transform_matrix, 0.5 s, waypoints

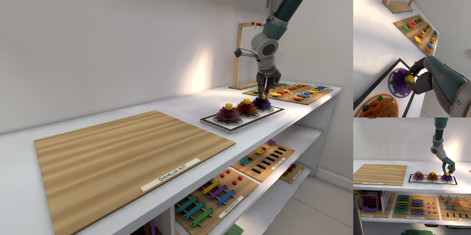R 243 -681 78, 0 0 -100, -13 -99 0, 18, tips 14 29 124, 24 61 126, 6 63 125, -11 43 56, -22 42 50. Base. Camera 100 158 261, 54 -77 -35, -82 -57 -2
matrix: 0.991 -0.130 -0.003 0.243 -0.130 -0.991 0.004 -0.681 -0.004 -0.004 -1.000 0.078; gripper: 0.018; thumb: 0.014 0.029 0.124; index: 0.024 0.061 0.126; middle: 0.006 0.063 0.125; ring: -0.011 0.043 0.056; little: -0.022 0.042 0.050
base: 0.000 0.000 0.000

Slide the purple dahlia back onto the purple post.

matrix: 0.992 -0.130 -0.003 0.252 -0.130 -0.992 0.004 -0.690 -0.003 -0.003 -1.000 0.077; gripper: 0.004; thumb: 0.016 0.043 0.121; index: 0.023 0.054 0.123; middle: 0.006 0.058 0.123; ring: -0.010 0.042 0.056
base: -0.001 0.000 -0.001
